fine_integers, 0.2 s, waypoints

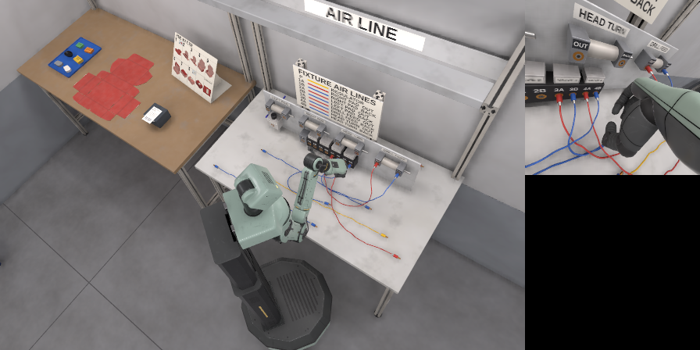R 478 316 130, -1 12 -99, 99 -16 -3, 9, tips 23 36 129, 24 76 131, 8 52 90, -13 49 80. Base. Camera 40 -617 1925, 4 51 -86, 93 -33 -15
47800,31610,12996,-23219,-19645,-1072,867,2255,3647,12890,2374,7610,13056,833,5236,9001,-1336,4854,7981,0,0,0

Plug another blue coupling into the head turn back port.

46454,31134,13216,-22452,-21420,-597,887,2255,3647,12890,2361,7630,13083,833,5238,9013,-1337,4841,8012,5,0,-1
